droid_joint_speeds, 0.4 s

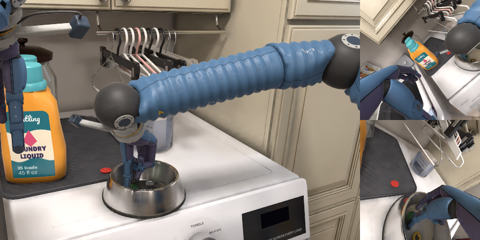R joints 124 1 -104 88 -92 103 -45, 702 189 33, 7 3 -100, 61 -79 2, 18, tips 16 17 144, 15 66 143, 6 34 80, -8 31 70. L joints 86 61 -26 116 78 -116 40, 568 432 239, 0 0 -100, -100 0 0, 116, tips 15 27 139, 23 -111 142, 6 -111 142, -11 -112 137. Torso joints 254. Camera 5 470 442, 82 -47 -33, -48 -87 5

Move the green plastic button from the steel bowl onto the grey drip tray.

[-0.02, -0.01, -0.02, 0.01, -0.02, -0.01, 0.02, 1.00, 0.002, 0.015, 0.000, 0.000, -0.018, 0.000, 0.000, 0.000, 0.000, 0.000, 0.000, 0.000, 0.00, 0.00, 0.00, 0.00, 0.00, 0.00, 0.00, 0.00, 0.000, 0.000, 0.000, 0.000, 0.000, 0.000, 0.000, 0.000, 0.000, 0.000, 0.000, 0.000, 0.000]
